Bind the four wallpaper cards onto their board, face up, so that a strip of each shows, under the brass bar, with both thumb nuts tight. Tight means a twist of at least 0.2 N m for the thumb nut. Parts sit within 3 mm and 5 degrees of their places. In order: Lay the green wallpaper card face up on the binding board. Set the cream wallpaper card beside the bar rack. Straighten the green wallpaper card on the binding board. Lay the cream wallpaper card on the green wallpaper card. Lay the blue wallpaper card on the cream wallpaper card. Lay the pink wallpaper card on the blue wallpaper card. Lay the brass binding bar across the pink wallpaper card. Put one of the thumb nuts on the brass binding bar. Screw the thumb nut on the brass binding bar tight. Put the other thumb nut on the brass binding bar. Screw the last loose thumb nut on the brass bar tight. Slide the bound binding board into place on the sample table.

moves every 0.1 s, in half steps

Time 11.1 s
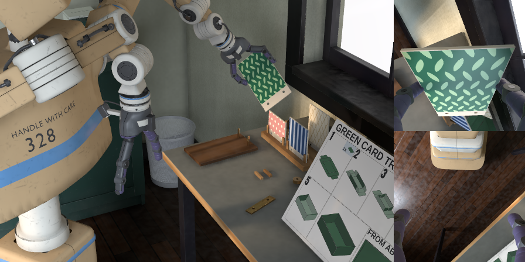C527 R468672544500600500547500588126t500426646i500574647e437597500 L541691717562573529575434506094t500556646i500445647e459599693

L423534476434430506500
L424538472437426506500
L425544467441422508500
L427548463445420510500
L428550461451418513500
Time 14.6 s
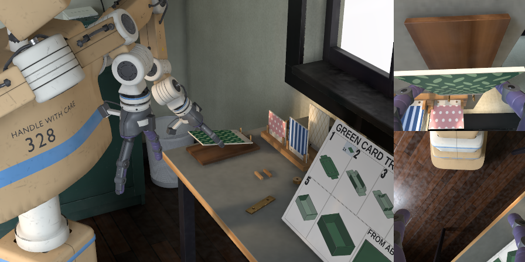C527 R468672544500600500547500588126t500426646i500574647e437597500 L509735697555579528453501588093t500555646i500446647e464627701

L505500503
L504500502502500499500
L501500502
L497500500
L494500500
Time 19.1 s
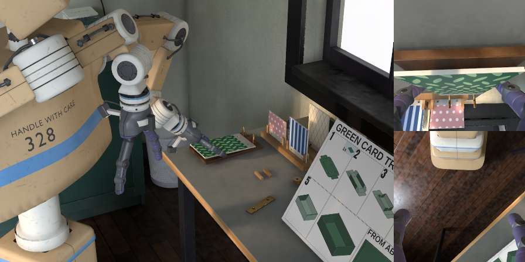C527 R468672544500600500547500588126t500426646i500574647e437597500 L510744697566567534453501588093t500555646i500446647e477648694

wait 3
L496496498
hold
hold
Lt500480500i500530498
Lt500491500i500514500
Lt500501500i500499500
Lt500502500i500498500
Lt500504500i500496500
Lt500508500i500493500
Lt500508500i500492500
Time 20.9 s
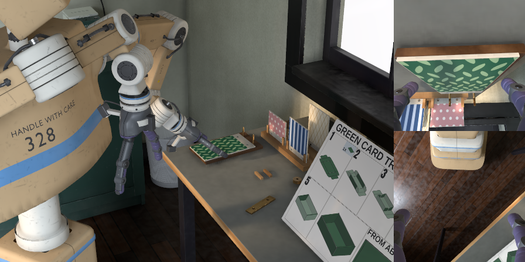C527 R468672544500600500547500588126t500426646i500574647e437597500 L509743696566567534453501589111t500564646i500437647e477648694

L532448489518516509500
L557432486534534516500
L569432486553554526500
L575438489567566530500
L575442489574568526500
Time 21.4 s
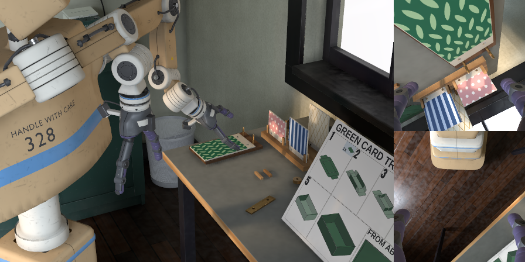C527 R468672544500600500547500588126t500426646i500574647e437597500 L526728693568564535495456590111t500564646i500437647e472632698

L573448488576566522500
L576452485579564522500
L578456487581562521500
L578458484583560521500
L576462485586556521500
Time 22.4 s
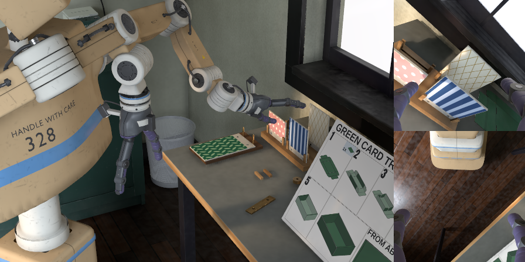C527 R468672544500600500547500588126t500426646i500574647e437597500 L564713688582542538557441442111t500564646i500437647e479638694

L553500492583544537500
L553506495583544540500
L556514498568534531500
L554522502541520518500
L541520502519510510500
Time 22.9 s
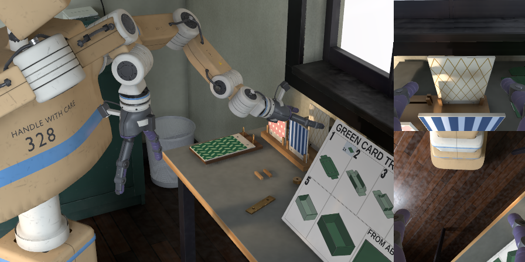C527 R468672544500600500547500588126t500426646i500574647e437597500 L579717688583542538543498410111t500564646i500437647e485645689

L515508503505504503500
L500498500
hold
hold
L503500503
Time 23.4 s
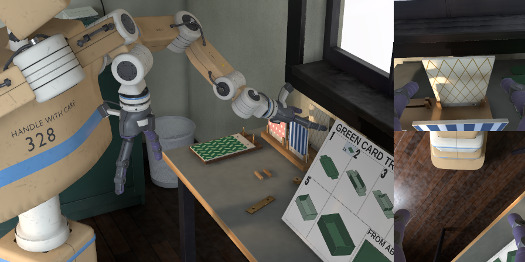C527 R468672544500600500547500588126t500426646i500574647e437597500 L580718688583542538542499409111t500564646i500437647e486647688

L513506510
L520510512
L523508509
L518506506
L511504504
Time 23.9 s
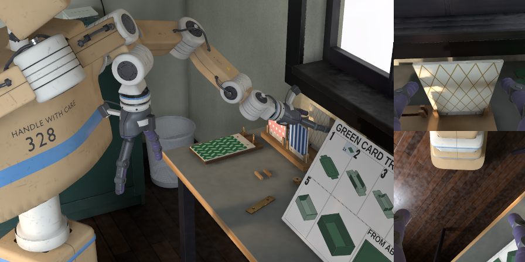C527 R468672544500600500547500588126t500426646i500574647e437597500 L586721691583542538542499409111t500564646i500437647e488650685

L505500503
hold
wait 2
Lt500496500i500503500
hold
Li500503500
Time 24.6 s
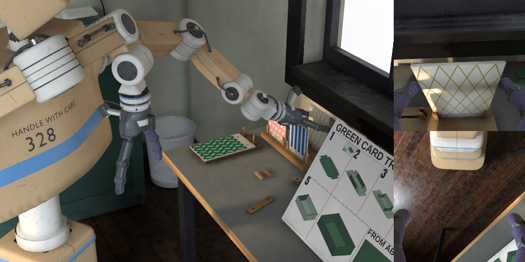C527 R468672544500600500547500588126t500426646i500574647e437597500 L587721691583542538542499409106t500561646i500439647e489651684

Lt500498500i500503500
Lt500498500i500503500
Lt500498500i500504500
Lt500497500
Li500504500
Lt500499500
Lt500491501i500516501
L497490500t500483501i500527500
L497486500t500480500i500530499
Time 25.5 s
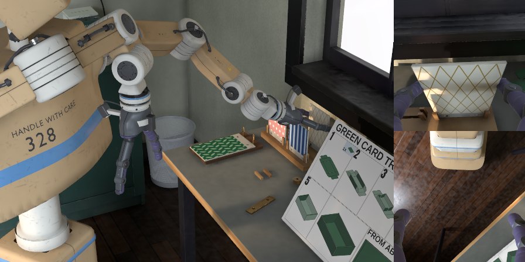C527 R468672544500600500547500588126t500426646i500574647e437597500 L586721691583542538542499409095t500557647i500446647e489651684

L496486498t500478500i500531498
hold
hold
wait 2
L499482498
L500468500
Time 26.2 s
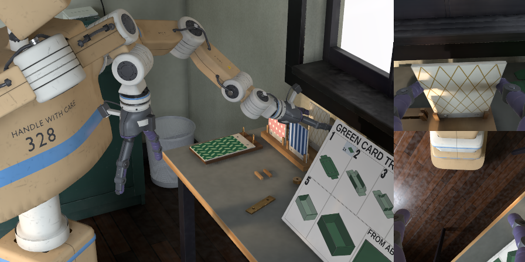C527 R468672544500600500547500588126t500426646i500574647e437597500 L586719691583542538542499409094t500556647i500446647e488650685

L497454500
L496442498
L496424501497500500500
L493408501492498496500
L483398499471486488500
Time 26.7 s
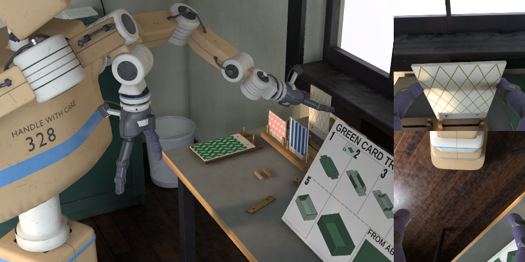C527 R468672544500600500547500588126t500426646i500574647e437597500 L586703691583542537542496409094t500556647i500446647e484641690

L471396496449474477500
L458416496432464469500
L451442497423458468500
L445466497417456473500
L439480496415454480500
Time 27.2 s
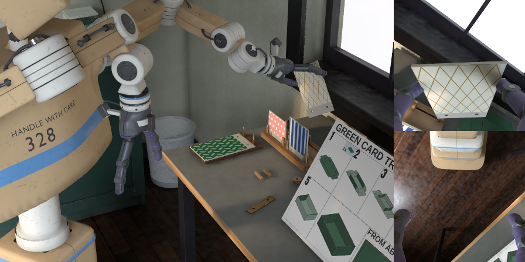C527 R468672544500600500547500588126t500426646i500574647e437597500 L576686690582544537558439445094t500556647i500446647e475629696

L432494497416452487500e475490513
L428506501418450496500
L422518500419446500500
L416526500420440502500
L411536500424436504500
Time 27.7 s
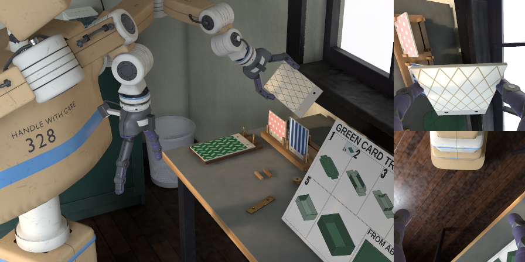C527 R468672544500600500547500588126t500426646i500574647e437597500 L559688689570563533561423518094t500556647i500446647e466626700

L408546499427434507500
L405552502431430508500
L399558504434424509500e464498510
L398562503438422510500
L399564501442420512500
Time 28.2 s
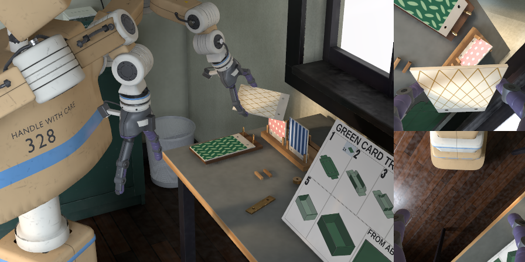C527 R468672544500600500547500588126t500426646i500574647e437597500 L535701690549584524529458586094t500556647i500446647e457624702

L401566500448418515500
L399570499453416519500
L399572501461424519500
L405572505470438520500e485510504
L419566506480462514500
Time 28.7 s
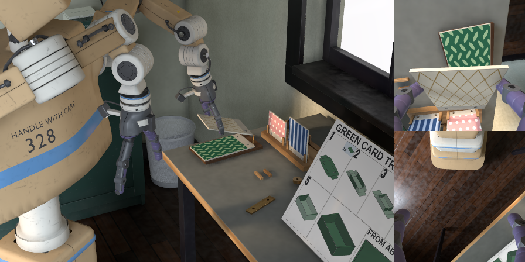C527 R468672544500600500547500588126t500426646i500574647e437597500 L510720690523596513465496593094t500556647i500446647e451624703

L439554505491482508500
L464530504
L486508502500498500500
L496498498
hold
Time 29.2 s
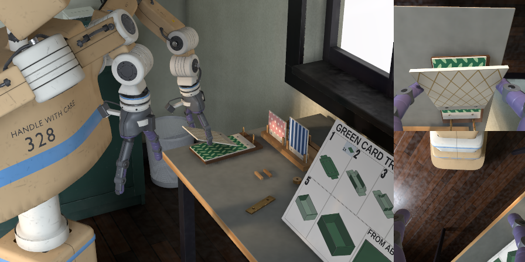C527 R468672544500600500547500588126t500426646i500574647e437597500 L500730691517598509452500588094t500556647i500446647e449624704

L500496500502502499500
L513498510505502490500
L531500518510500481500
L541496520512500480500
L540492516507500484500
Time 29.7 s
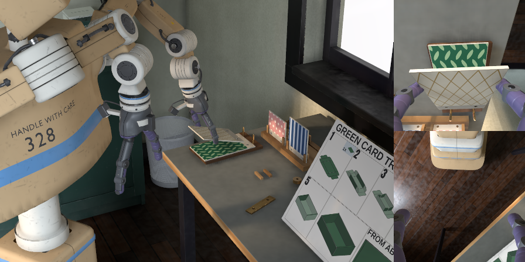C527 R468672544500600500547500588126t500426646i500574647e437597500 L506730694526595514453499588094t500556647i500446647e450625704

L523492509505500490500
hold
L499496498
hold
L495496497
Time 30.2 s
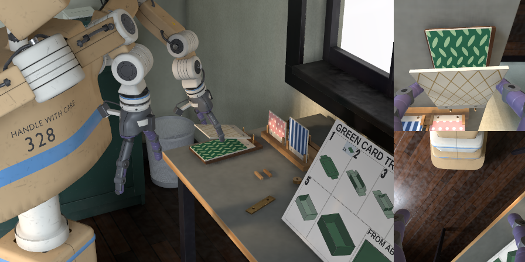C527 R468672544500600500547500588126t500426646i500574647e437597500 L509729696530594517453499588094t500556647i500446647e450626704

L477496488500500497500
L459498480
L451498476500500497500e470500502
L457496476
L473496486
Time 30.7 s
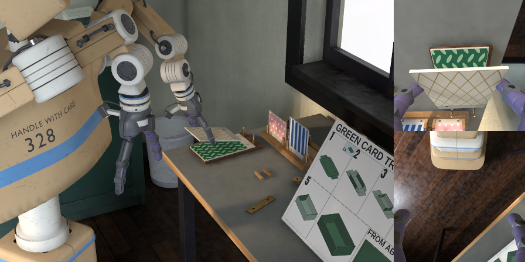C527 R468672544500600500547500588126t500426646i500574647e437597500 L501729691531593517453500588094t500556647i500446647e444625704

hold
hold
hold
hold
hold
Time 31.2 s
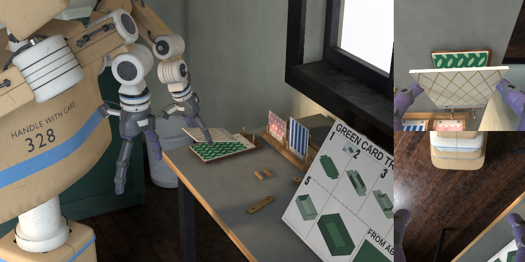C527 R468672544500600500547500588126t500426646i500574647e437597500 L500729691531594516453500588094t500556647i500446647e444625704

L524498479505502490500
L555502459510504481500
L576510441512504477500
L583518430511504475500
L583522425510504478500
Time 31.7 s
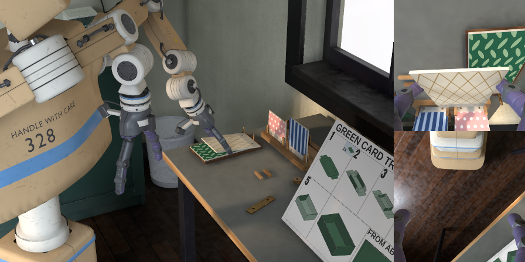C527 R468672544500600500547500588126t500426646i500574647e437597500 L514732680545587522455500590094t500556647i500446647e459631702

L582526420509504482500
L578530421507504489500
L571532427
L559532437e593530430
L541528452e567522440
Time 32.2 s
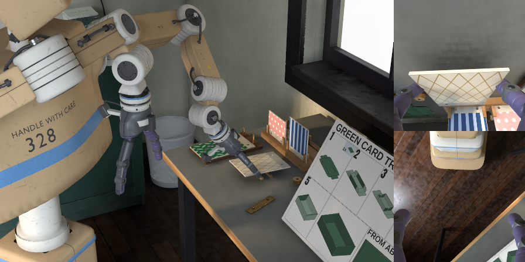C527 R468672544500600500547500588126t500426646i500574647e437597500 L534741662552582525458500591094t500556647i500446647e488642687

L519524473e540514461
L504518492
L497514500
L497510500
L497504500
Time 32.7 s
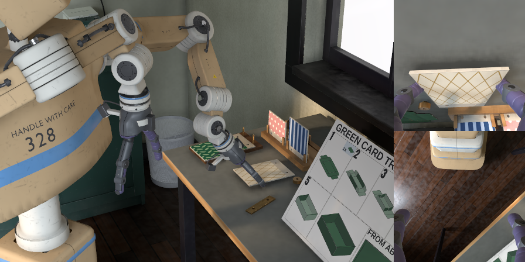C527 R468672544500600500547500588126t500426646i500574647e437597500 L537746658552582525458500591094t500556647i500446647e494645681

hold
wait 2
Lt500489500i500516500
Lt500501500i500501500
Lt500502500i500498500
Lt500504500i500496500
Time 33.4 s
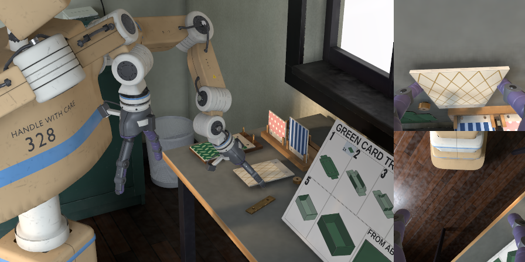C527 R468672544500600500547500588126t500426646i500574647e437597500 L537747658552582525458500591097t500558646i500444647e494645681

Lt500509500i500490500
Lt500509500i500488500
Lt500505500i500489499
Li500497500
Lt500499500i500502500
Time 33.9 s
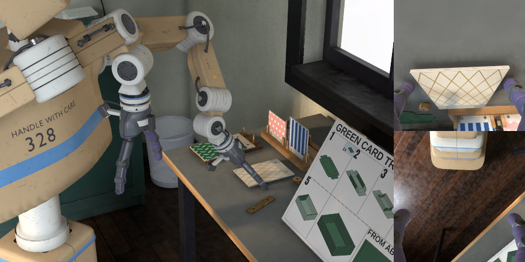C527 R468672544500600500547500588126t500426646i500574647e437597500 L537747658552582525458500591119t500567646i500432647e494645681

hold
L496492498
L495488497
L495478497e491498511
L496464498e487494516
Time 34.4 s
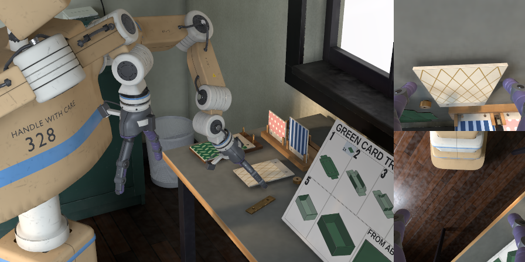C527 R468672544500600500547500588126t500426646i500574647e437597500 L536745658552582524458500591115t500566646i500435647e493644682

L496456501e487488516
L497454500e490484513
L499462498
hold
L499494498502500499500
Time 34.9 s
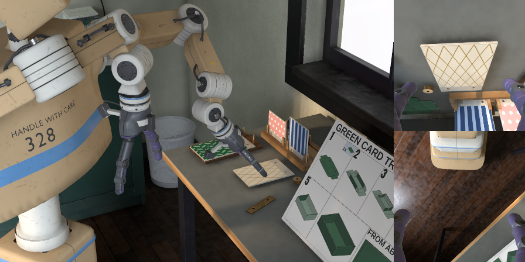C527 R468672544500600500547500588126t500426646i500574647e437597500 L536736658552582524458500591115t500566646i500435647e490641685

hold
hold
L496498532495500510500t500489500i500511500
L496498569490498519500
L493496597485496526500t500491500i500510500
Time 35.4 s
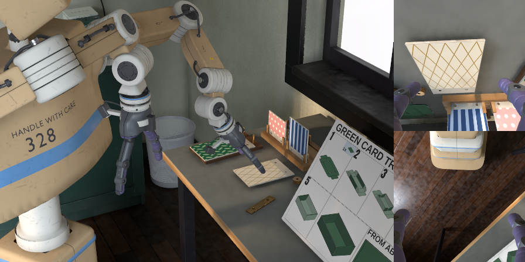C527 R468672544500600500547500588126t500426646i500574647e437597500 L536737665547585523457500590099t500558646i500443647e485639690

L492494609483494530500t500495500i500510500
L492492614483494530500t500496500i500511500
L492492614485494529500t500495500i500511500
L492494617486496527500t500493500i500511500
L492496611489498525500t500492500i500511500
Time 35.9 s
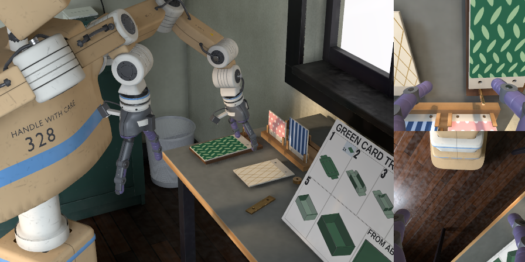C527 R468672544500600500547500588126t500426646i500574647e437597500 L534737694523597512453500588076t500550646i500458647e474635697

L492500590493500516500t500492500i500512500
L493502569496500508500t500492500i500505500
L494500539t500493500i500506500
L496498514t500489500
Lt500498499i500507498
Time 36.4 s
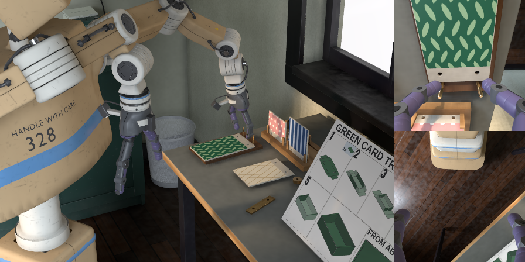C527 R468672544500600500547500588126t500426646i500574647e437597500 L533738709515599508453500588051t500537646i500469647e477636695

Lt500492498i500515496
L497498497t500495500i500502500
L499506496
L499516493t500500501i500497501
L499518493t500499500i500497500
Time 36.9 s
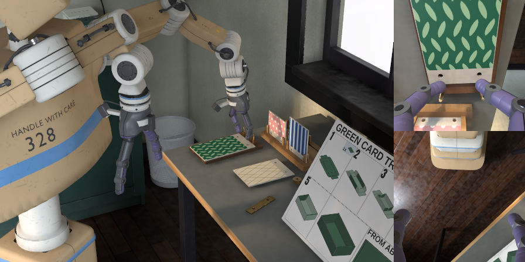C527 R468672544500600500547500588126t500426646i500574647e437597500 L534740709515599508453500588039t500530646i500474646e478637695

L497516497i500498500
L497512500
L497508500t500499500
hold
hold
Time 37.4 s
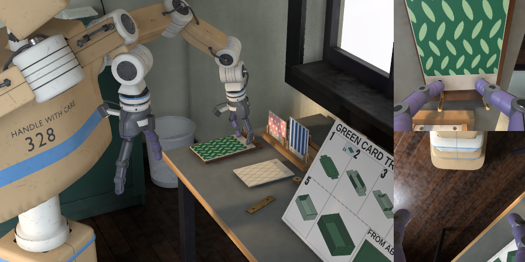C527 R468672544500600500547500588126t500426646i500574647e437597500 L534743709515598508453500588040t500529646i500472646e480638693

L493502495
L488500492i500500501
L480502488t500499500
L476502487
L473502486
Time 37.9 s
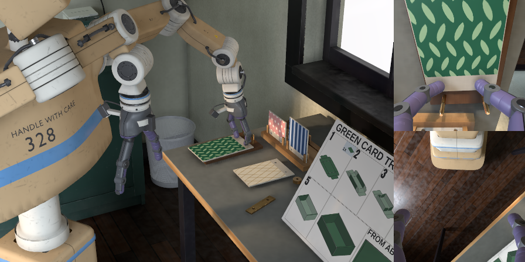C527 R468672544500600500547500588126t500426646i500574647e437597500 L531743707516598509453500588039t500529646i500473646e477637695

L476502487
L482502491
hold
Li500499501
hold
L492502496
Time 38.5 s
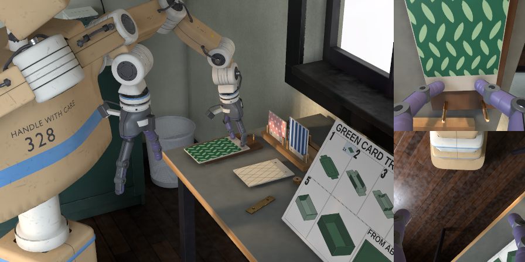C527 R468672544500600500547500588126t500426646i500574647e437597500 L529743705516598508453500588039t500528646i500473646e476636696

L479502491e493506504
L467502486t500499501
L456502482
L453502482
L455504481
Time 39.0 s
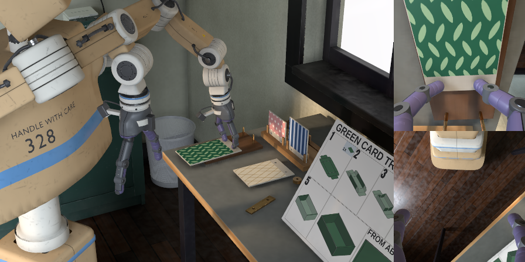C527 R468672544500600500547500588126t500426646i500574647e437597500 L521743702516598509453500588039t500527647i500472647e470635699

L458504481
L463504484
L470504489t500501500
L481502493
L486500496e497506503
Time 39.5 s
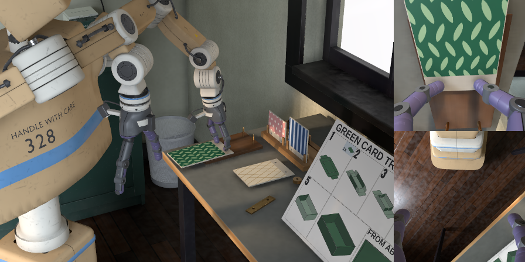C527 R468672544500600500547500588126t500426646i500574647e437597500 L515743699516598509453500588039t500527646i500472647e466633700

L492494499
L494484500
L496470498
L497462497i500501499
L499472498
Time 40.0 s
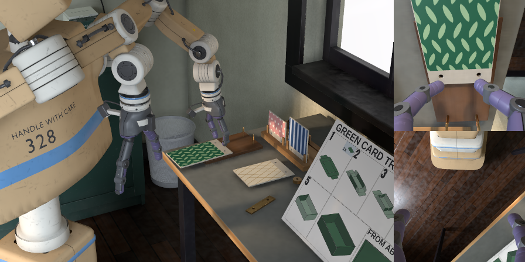C527 R468672544500600500547500588126t500426646i500574647e437597500 L515737699515598508453500588039t500528646i500472647e462632701

L499488498
hold
hold
L469502485502500496500t500506499i500494500
L438506466505500493500t500518499i500482500e457492511
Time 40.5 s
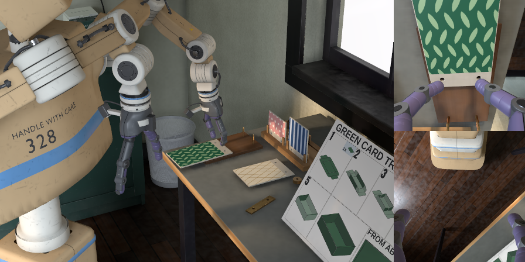C527 R468672544500600500547500588126t500426646i500574647e437597500 L511738698516598509453499588045t500532646i500470646e461631702

L414506454507498489500t500528500i500472500e445492512
L409504448505498488500t500528500i500468500e442490509
L421498456505500488500e448492507
L441494471505500488500t500512499
L467492483
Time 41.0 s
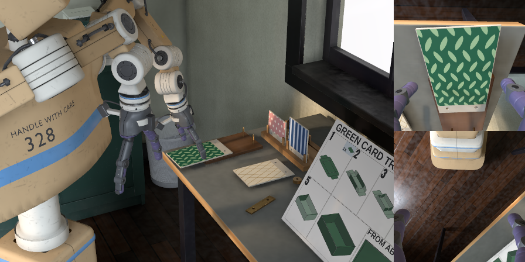C527 R468672544500600500547500588126t500426646i500574647e437597500 L493738688526595515452499588113t500565646i500435647e447629704

Lt500504500
Lt500500501
Lt500499500
hold
hold
L500508503
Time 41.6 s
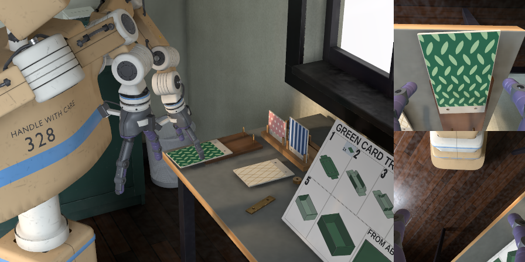C527 R468672544500600500547500588126t500426646i500574647e437597500 L492738687527595515452500588115t500566646i500435647e445629704

L504520507
L506524508
L505524503
L503518500
L501510502
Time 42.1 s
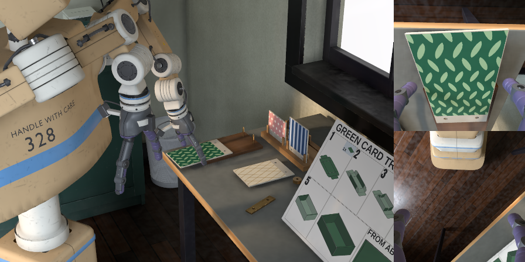C527 R468672544500600500547500588126t500426646i500574647e437597500 L494744689527595515452500588115t500566646i500435647e450632704

L498502501
hold
L497498500
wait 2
L499498498
L499500498
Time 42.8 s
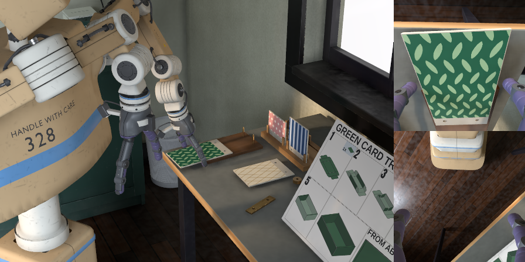C527 R468672544500600500547500588126t500426646i500574647e437597500 L494745689527595515452500588115t500566646i500435647e451632704

hold
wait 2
Lt500495500i500505500
hold
L499498498t500496500i500505500
Lt500498500i500505500
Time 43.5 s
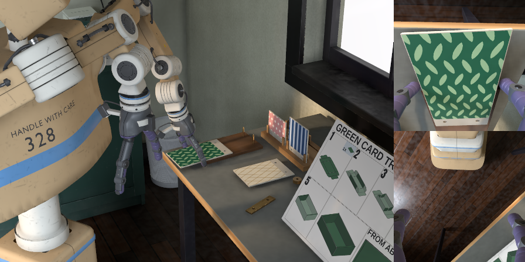C527 R468672544500600500547500588126t500426646i500574647e437597500 L494746689527595515452500588105t500561646i500440647e451633704

Lt500498500i500505500
Lt500498500i500505500
L497496500t500497500i500505500
Lt500496500i500505500
Lt500497501i500506501
Lt500490502i500517501
Lt500481501i500529499
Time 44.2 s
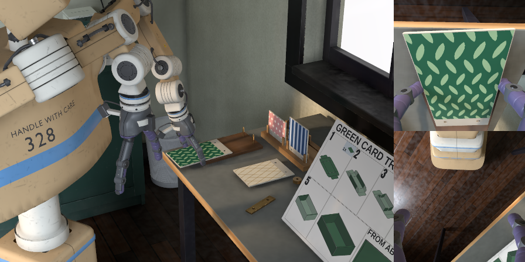C527 R468672544500600500547500588126t500426646i500574647e437597500 L495746689527595515452500588096t500558646i500446647e451633704

Lt500479500i500531498
Lt500477499i500532497
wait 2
L499496498t500479500i500533497
L499492498
L499490498
L497488500
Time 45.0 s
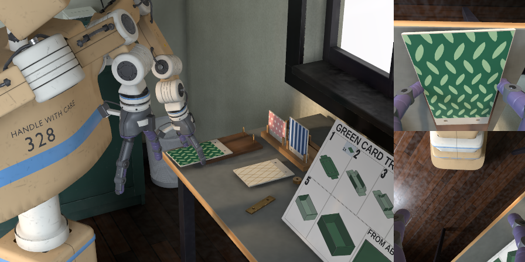C527 R468672544500600500547500588126t500426646i500574647e437597500 L495745689527595515452500588094t500557646i500447647e451632704

hold
hold
hold
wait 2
L497484500
L496470498
